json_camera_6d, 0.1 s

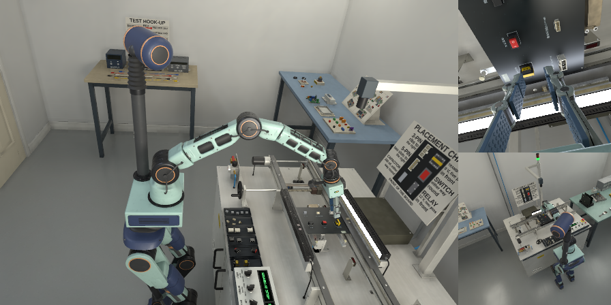R 465 254 1361, 25 80 54, -10 -54 84, 33. Base. Camera 1066, 9 -84 -53
{"arm": {"position": [0.465, 0.254, 1.361], "rotation": [-0.962, 0.265, 0.059, -0.097, -0.538, 0.838], "gripper": 0.033}, "base": [0.000, 0.000, 0.000]}

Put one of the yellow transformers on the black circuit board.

{"arm": {"position": [0.428, 0.219, 1.357], "rotation": [-0.962, 0.266, 0.060, -0.096, -0.537, 0.838], "gripper": 0.033}, "base": [0.000, 0.000, 0.000]}
